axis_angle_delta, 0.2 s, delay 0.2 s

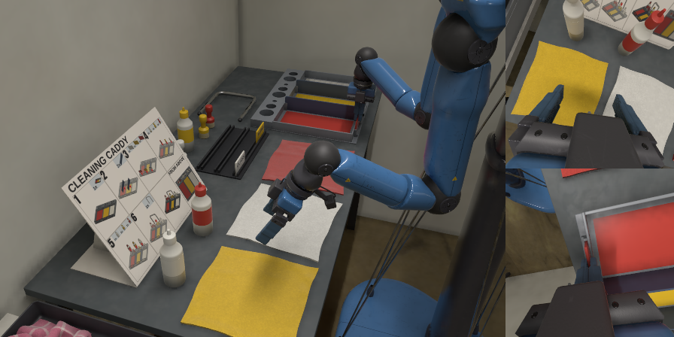R 312 -422 888, 0 0 -100, 100 -1 0, 4. L 417 360 979, 50 7 -86, 14 -99 0, 94. Base. Camera 170 1178 1708, 27 -78 -56, -95 -33 0

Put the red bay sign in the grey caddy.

right position: 0.0 -0.1 -1.0; gripper: 0.0
